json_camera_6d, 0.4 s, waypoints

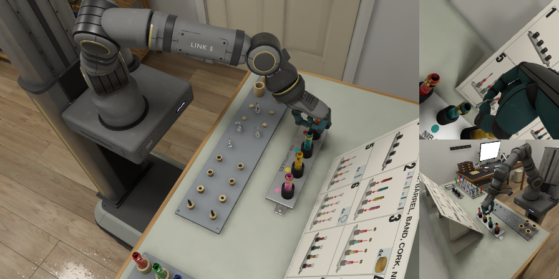R 218 -22 812, 11 58 81, 87 34 -36, 0, tips 15 30 90, 16 44 92, 5 37 56. Base. Camera 1636, -12 -58 -80
{"arm": {"position": [0.218, -0.022, 0.812], "rotation": [0.479, -0.742, 0.469, 0.871, 0.337, -0.358], "gripper": 0.000, "thumb": [0.015, 0.030, 0.090], "index": [0.016, 0.044, 0.092], "middle": [0.005, 0.037, 0.056]}, "base": [0.000, 0.000, 0.000]}

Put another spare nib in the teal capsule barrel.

{"arm": {"position": [0.228, -0.019, 0.820], "rotation": [0.477, -0.743, 0.470, 0.871, 0.331, -0.362], "gripper": 0.000, "thumb": [0.016, 0.033, 0.089], "index": [0.017, 0.041, 0.090], "middle": [0.005, 0.037, 0.056]}, "base": [0.000, 0.000, 0.000]}
